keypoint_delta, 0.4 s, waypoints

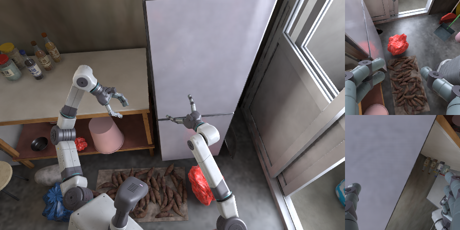R 32 888 683, -53 20 83, -70 45 -55, 126, tips 0 -75 146, 12 74 147, -12 74 147. L -255 876 662, 60 79 -12, -20 0 -98, 56, tips 0 37 145, 12 -36 147, -12 -36 146. Camera 1167, 0 81 58, 100 0 0

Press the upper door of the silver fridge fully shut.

done
